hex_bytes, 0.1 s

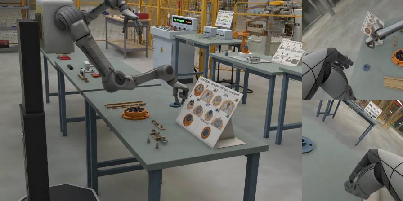R 188 658 2228, 2 100 1, 93 -2 38, 2, tips 16 38 134, 17 63 135, 7 48 70, -11 45 62. L -128 277 2575, 0 100 0, -89 0 46, 104, tips 9 10 133, 25 -112 135, 6 -113 135, -11 -113 131. Base. Camera 743, 0 28 96, 100 -2 0

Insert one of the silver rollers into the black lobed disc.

83A6FC7A1800800800FEE800800800800800800800800800800800800800800800800800800000800800800800800800800800800800800800800800800
